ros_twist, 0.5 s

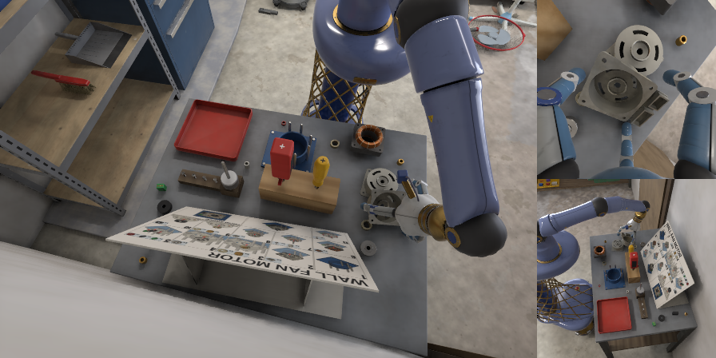R 542 153 43, -44 -17 -88, -20 97 -9, 118, tips 0 -70 147, 56 32 147, -57 33 146. Base. Camera 823 -60 688, -41 -14 -90, -23 97 -5

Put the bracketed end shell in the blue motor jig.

twist: {linear: {x: 0.000, y: -0.001, z: -0.001}, angular: {x: -0.01, y: 0.02, z: 0.00}}
gripper: {position: 0.106}
thumb: {thumb_x: 0.000, thumb_y: 0.000, thumb_z: 0.000}
index: {index_x: -0.012, index_y: -0.006, index_z: 0.000}
middle: {middle_x: 0.012, middle_y: -0.007, middle_z: 0.000}
cmd_vel: {linear: {x: 0.000, y: 0.000}, angular: {z: 0.000}}
